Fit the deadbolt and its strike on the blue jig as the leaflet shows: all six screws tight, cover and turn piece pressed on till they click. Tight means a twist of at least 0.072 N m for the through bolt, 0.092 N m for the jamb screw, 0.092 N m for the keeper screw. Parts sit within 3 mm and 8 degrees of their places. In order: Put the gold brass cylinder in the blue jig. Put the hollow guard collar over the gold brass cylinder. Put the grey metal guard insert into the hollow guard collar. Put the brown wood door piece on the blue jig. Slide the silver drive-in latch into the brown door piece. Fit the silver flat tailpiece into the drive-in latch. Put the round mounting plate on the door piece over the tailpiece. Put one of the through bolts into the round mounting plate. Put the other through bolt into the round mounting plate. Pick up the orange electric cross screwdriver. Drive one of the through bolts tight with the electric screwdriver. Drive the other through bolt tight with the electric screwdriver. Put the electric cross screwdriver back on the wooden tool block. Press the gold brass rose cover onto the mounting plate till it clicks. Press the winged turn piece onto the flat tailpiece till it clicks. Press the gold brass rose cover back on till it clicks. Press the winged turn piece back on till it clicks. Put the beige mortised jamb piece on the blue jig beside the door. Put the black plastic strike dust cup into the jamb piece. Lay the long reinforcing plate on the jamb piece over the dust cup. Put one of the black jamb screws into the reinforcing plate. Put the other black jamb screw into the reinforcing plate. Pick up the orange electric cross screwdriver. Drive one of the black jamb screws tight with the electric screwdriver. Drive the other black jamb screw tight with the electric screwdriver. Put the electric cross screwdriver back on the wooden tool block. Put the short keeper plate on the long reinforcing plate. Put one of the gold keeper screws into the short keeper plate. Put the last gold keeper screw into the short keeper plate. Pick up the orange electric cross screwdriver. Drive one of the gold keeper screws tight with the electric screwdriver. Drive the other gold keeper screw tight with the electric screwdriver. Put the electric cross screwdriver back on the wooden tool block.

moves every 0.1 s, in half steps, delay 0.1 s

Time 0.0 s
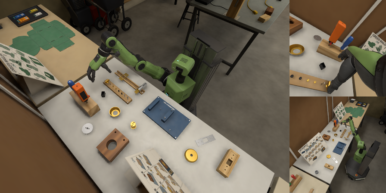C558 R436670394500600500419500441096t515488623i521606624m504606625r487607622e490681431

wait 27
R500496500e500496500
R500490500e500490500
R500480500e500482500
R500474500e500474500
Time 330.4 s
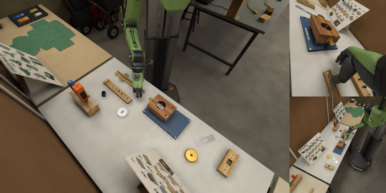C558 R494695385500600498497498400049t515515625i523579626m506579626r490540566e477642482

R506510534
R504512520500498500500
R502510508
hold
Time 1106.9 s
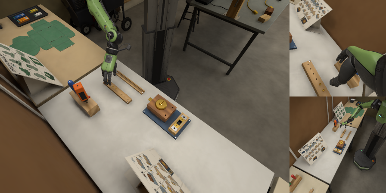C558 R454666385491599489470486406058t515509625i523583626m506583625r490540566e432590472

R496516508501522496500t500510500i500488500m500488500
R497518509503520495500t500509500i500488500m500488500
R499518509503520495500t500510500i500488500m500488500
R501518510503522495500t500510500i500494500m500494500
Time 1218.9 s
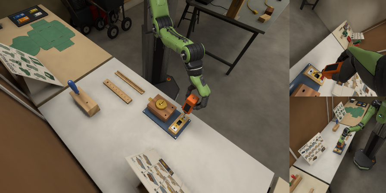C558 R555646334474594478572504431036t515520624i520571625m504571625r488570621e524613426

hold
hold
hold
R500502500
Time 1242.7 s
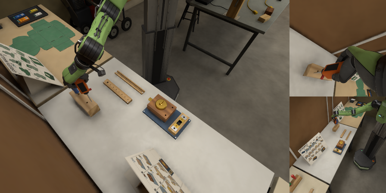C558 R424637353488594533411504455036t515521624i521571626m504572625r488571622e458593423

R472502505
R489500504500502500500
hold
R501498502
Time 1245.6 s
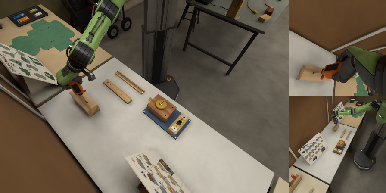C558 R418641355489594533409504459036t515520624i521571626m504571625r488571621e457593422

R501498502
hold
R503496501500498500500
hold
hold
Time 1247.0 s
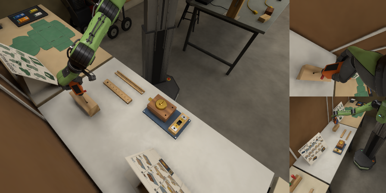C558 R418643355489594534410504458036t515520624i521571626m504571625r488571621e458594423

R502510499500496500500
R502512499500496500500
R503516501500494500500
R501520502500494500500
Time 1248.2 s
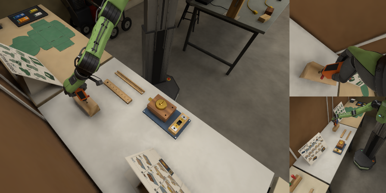C558 R418656355484594532416504446036t515520624i521571625m504571625r488571621e459598425

R500504500
R501504502500498500500
hold
hold
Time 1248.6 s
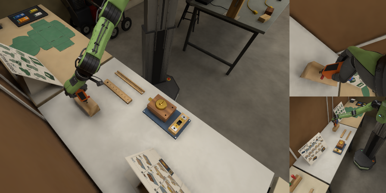C558 R418657354484594531417504444036t515520624i521571625m504571625r488571621e460598425

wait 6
R500500500t501521495i500488497m500495499r500497499
Rt500502500i500499500m500499500r500499500
R501500502t500499500i500501500m500501500r500501500
Rt500498500i500503500m500503500r500503500
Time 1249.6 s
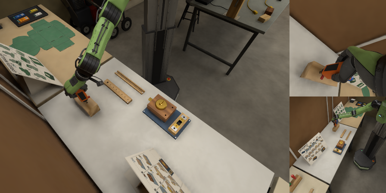C558 R418658354484594531417505444038t516518625i521572626m504572625r488571622e460598425

Rt500498500i500504500m500504500r500504500
Rt500494500i500507500m500507500r500507500
Rt499487500i500513500m500514500r500514500
Rt499488500i500513500m500513500r500514500
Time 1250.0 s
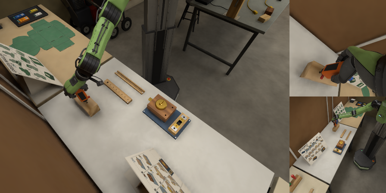C558 R418658355484594531417504444049t516514625i521578626m504578626r488577622e460598426

hold
hold
hold
hold
Rt500501500
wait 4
R500500500
hold
hold
R504494492497498499500
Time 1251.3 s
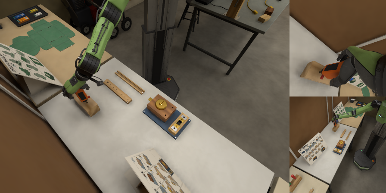C558 R418658355484594531417504444070t514504625i521589626m504589625r487589622e460598426

R508486485
R516478476495500497500
R521474472492502496500
R522472470492500496500
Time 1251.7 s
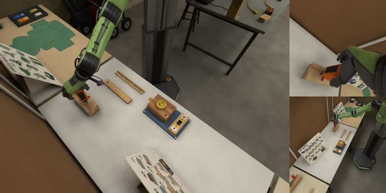C558 R420655351485595529417504444070t514504625i521589626m504589625r488589622e461597424

R520468471494500495500
R521466474496500495500
R524468476496500495500
R534470481498500494500
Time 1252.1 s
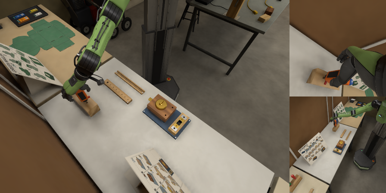C558 R424649346488596525417504444070t514504625i521589626m504589625r487589622e462595421

R543472489504500492500
R554476500512502490500
R564478509517504488500
R569482518519506488500
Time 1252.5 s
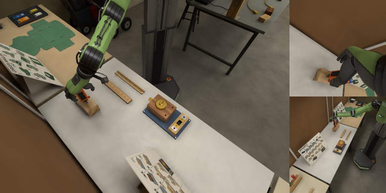C558 R433643343493596528417510445070t514504625i521589626m504589625r488589622e465594418

R570484522521506487500
R570486522523504486500
R570488522521504487500
R564492517517502488500
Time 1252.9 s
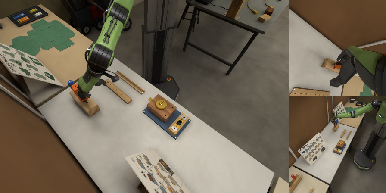C558 R448640348503591542417525450070t514504625i521589626m504589625r488589622e471594414

R557496513515502489500
R543498509512500492500
R527498506507498496500
R513500502
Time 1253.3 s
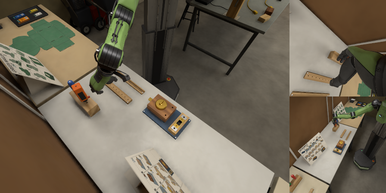C558 R460638351510585551419537454070t514504625i521589626m504589625r488589622e476595412

hold
hold
hold
hold
hold
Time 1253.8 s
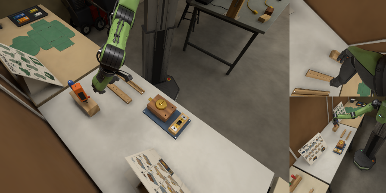C558 R461638352510585552420538454070t514504625i521589626m504589625r488589622e477595412

R500498500500500500500
hold
R500500500
hold
R502500499
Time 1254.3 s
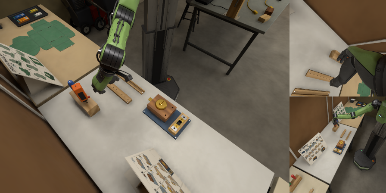C558 R461638352510585552420538454070t514504625i521589626m504589625r488589622e477595412

hold
hold
R500500500
hold
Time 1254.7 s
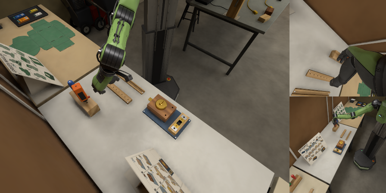C558 R461638352510585552420538454070t514504625i521589626m504589625r488589622e477595411

hold
hold
hold
hold
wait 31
done
